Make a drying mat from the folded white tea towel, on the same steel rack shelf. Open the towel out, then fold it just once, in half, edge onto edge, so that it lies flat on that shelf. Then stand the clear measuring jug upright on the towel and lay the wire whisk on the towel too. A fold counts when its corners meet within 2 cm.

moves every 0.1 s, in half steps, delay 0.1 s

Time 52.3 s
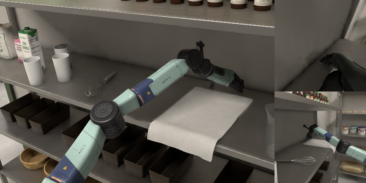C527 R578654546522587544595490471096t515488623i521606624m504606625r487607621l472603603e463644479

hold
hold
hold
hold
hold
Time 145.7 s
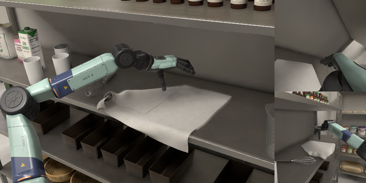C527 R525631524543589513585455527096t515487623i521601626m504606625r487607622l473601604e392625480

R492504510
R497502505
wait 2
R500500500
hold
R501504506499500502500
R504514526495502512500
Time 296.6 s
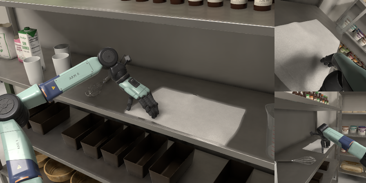C527 R491657513503600498589497455096t515488623i521605625m504606625r487606622l472604602e382632481

R493502504t500512503i500495501m500497501r500493500l500495503
R493502504t501525503i499488502m500493501
R493504504t501531503i499486502m500491501
Rt501523501i500491501m500494500
Rt501509500i500498500r500498500l500498501
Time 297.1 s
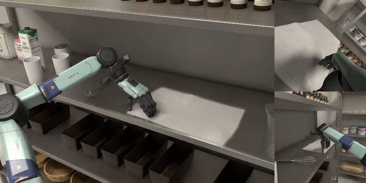C527 R490656514502600499589498455074t515505626i520591627m504597626r487596622l472597606e381632480

Rt500499499i500502499m500499500r500497500l500497501
Rt500495499r500496500l500496502
Rt500494499m500498500r500496500
Rm500496500r500495500l500496501
Rr500496500
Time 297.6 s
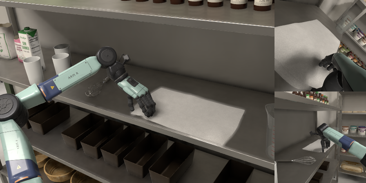C527 R490656514502600499589498455067t515510625i520590626m504596625r488592622l472593608e381632480

Rt500496500i501500499r500497500
R498504500m500498500
R500490502r500499500l500499501
R503474503m500498500r500499500
R510458508
R519448512t500489499i500510500m500506500r500512500l500510496
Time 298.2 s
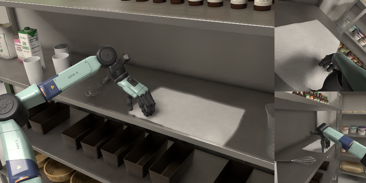C527 R490656514502600498589497455070t514506625i521590625m504593625r488587622l472589609e382631480

R526448516l501509496
R522462513l500509496
hold
Rr500501500
hold
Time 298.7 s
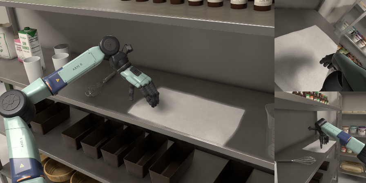C527 R493647516502600498589497455089t514495624i521600625m504599625r488599622l472599605e388628481

hold
R515488478499494494500t501509500i500491500m500492500r500492500l500497501
R532476453495490489500t501513500i500488500m500488500r500489500l500494503
R550462426494484483500t500512500i500489500m500488500r500489500
R563454411493480479500t500512500i500489500m500488500r500489500l500487503
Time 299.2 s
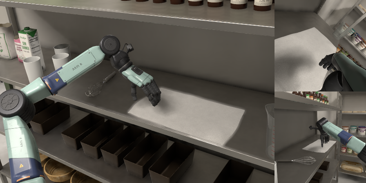C527 R496645512506600497591494458070t515505624i521590625m504590625r488591622l472596607e388628480

R569448399492476475500t500506500i500497500m500499500r500493500l501490502
R572446395492476473500t501518499i499491500m500496500r500494500l500491501
R575446392492476473500t500501500i500499500m500499500r500496500l500496500
R575448392492476473500t501515498i500490499m500493499
R577450391492476475500t499495500i500499500m500496500l500499500
